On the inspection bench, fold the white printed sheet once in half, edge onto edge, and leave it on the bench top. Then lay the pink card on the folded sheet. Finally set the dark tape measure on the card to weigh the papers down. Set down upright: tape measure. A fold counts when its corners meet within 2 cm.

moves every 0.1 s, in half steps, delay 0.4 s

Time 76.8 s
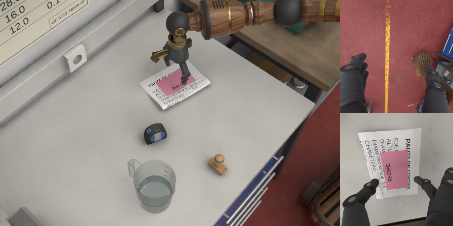C556 R510810500500600499443501582080t500450645i523602629m500548647r477602629e595744509 L772708240501600500425500566126t500576645i523426647m500426647r477426647e782659324

Rt500499500i500499500m500501500r500499501
Rt500493501i500493505m500507501r500493505
Rt500484502i500488509m500512502r500483512
Rt500480501i500483511m500521501r500478515
Rt500482499i500482509m500519499r500479512
Ri500488505m500513498
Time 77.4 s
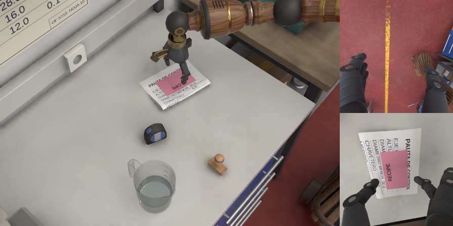C556 R510810500500600499443501582083t500449646i523598633m500550647r477601630e595744508 L772708240501600500425500566126t500576645i523426647m500426647r477426647e782659324

Rt500492498r500492503
Ri500498500
Rt500497499
R499488494t500507500i500492500m500492500r500491501
R496466482499502502500t500512500i500488500m500488500r500487501
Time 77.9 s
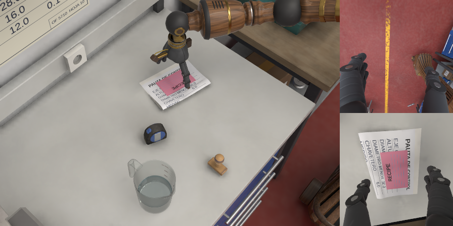C556 R510810500500600499443501582126t500428646i523575647m500573647r477576646e595744508 L772708240501600500425500566126t500576645i523426647m500426647r477426647e782659324

R492444467497504505500t500511500i500489500m500488500r500488500
R490430451496504507500t500509499i500490499m500489499r500490499
R486428433494506510500t500507499i500490499m500491499r500491499
R483438420495508512500t500506500i500496500m500495500r500496500
R478458409495510512500t500506500i500496500m500497500r500496500
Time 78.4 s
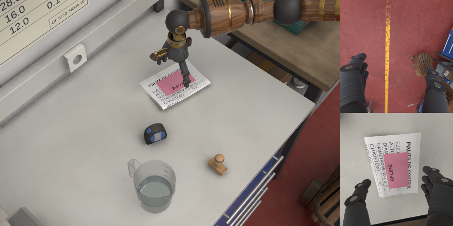C556 R509805497499600498444501583113t500433646i523564647m500564647r477564647e595743509 L771708240501600500425500566126t500576645i523426647m500426647r477426647e782659324

R476478401493510514500t500500501i500497501m500496501r500496501
R475492397491510514500t500499500i500498500m500499500r500498500
R475498397491510514500t500503500
R476508401493512514500t500508500i500497500m500496500r500496500
R480524406493510514500t500503499i500500499m500501500r500501500
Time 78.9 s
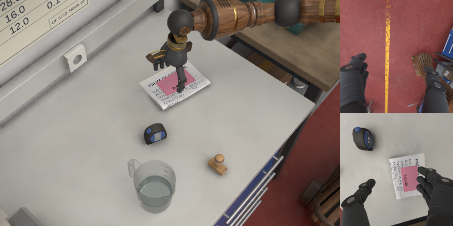C556 R505790476489599494450500587094t500442645i523554647m500554646r477554647e593742505 L772708240501600500425500566126t500576645i523426647m500426647r477426647e782659324

R483534420495508514500t500504500i500498500m500498500r500498500
R487532444496506509500t500499500i500501500m500502500r500502500
R492522467497504507500t500499500
R497508486
Ri500501500
